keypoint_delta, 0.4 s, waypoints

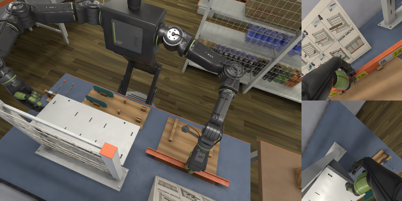R -417 641 361, 86 39 -34, -38 92 10, 30, tips 15 24 124, 23 69 126, 6 69 126, -10 40 66, -22 40 59. L 268 776 164, 0 100 1, 35 -1 94, 0, tips 15 -39 124, 23 -52 125, 5 -52 124, -9 -40 61, -21 -40 55. Base. Camera 1632, 9 83 56, 99 -11 0

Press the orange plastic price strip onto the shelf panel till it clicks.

R500500500502496500498504500t500500500i500500500m500501500r500500500l500500499 L499496499501500500501500500t502479491i498509496m500509495r499499496l500499498 B500500500
